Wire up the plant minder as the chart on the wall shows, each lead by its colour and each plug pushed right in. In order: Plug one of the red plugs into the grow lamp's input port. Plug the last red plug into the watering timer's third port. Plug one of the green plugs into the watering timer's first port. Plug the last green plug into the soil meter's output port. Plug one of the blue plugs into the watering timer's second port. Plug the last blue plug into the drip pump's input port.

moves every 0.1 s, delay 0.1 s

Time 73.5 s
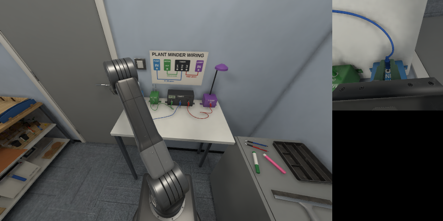C541 R435642447503593536400500509012e462539352 E501541

hold
hold
R501499500
R502500503
R503501505
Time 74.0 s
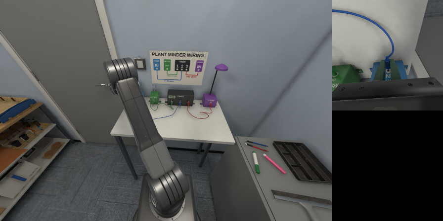C541 R436642448503593536400500509012e462539353 E501541

R503501505
R502500505
R501499505
R501499505
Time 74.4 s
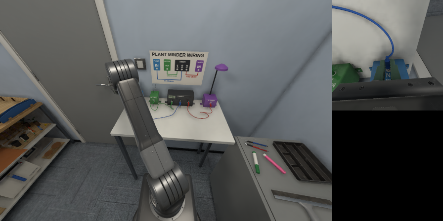C541 R436643450503593536400500509012e462541354 E501541

R502498506
R502498506
R503498507
R503498508
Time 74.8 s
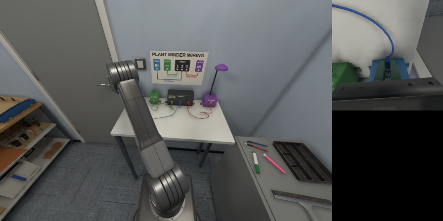C540 R437643452503594535400500509012e462542356 E501541

R503498509
R503498509
R501499500500500500500
R502499500501500500500
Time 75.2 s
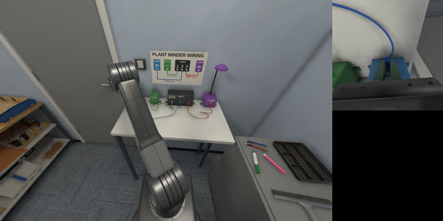C540 R437643453503594534400500509012e462543357 E501541

hold
hold
hold
hold
R501499499500500500500
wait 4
R501499499
hold
hold
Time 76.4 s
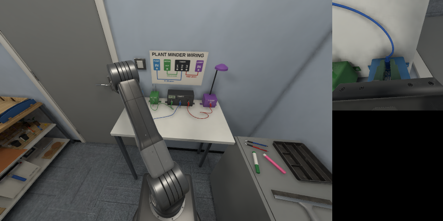C541 R436643453503594535400500509012e462542356 E501541

hold
R501499499500500500518
hold
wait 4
R502490491502500500500
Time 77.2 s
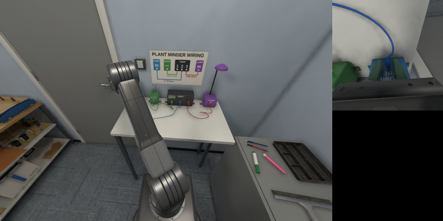C541 R436643453503594535400500509030e462543356 E501541

R504480482
R507472471
R511470464
R514470461500501500500
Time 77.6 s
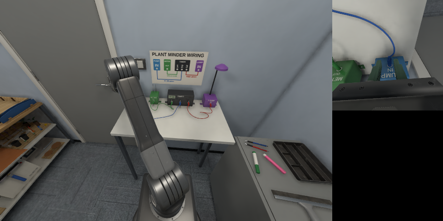C541 R438634444503593537400499509030e466532346 E501541

R516472462
R515475465500500499500
R513478469
R510485476
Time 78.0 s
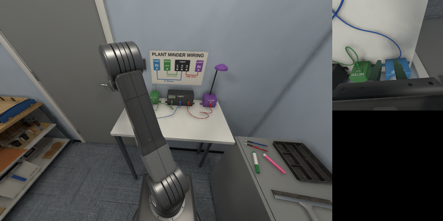C541 R444623429503593537400500509030e473520332 E501541

R507490483500501500500
R504495491
hold
hold
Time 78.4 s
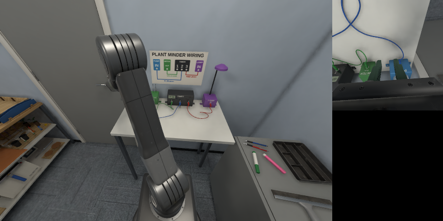C540 R446619423504593537400500510030e475518328 E501541

hold
hold
hold
hold
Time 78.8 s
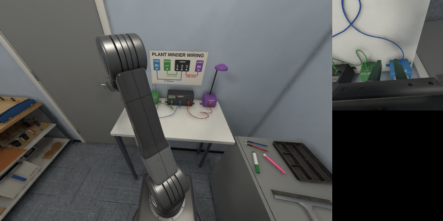C541 R446620423504593537400500510030e475518328 E501541

hold
hold
hold
hold
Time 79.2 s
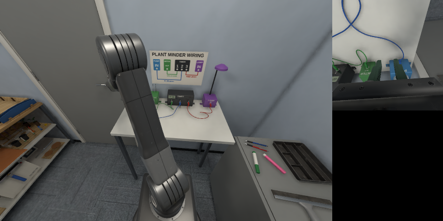C541 R446620423504593537400500510030e475518328 E501541

hold
hold
hold
hold
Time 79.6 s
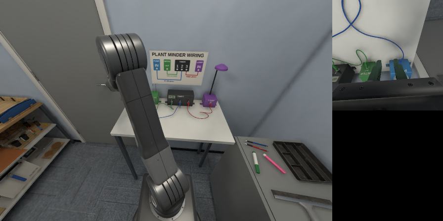C541 R446620423504593537400500510030e475518328 E501541

done
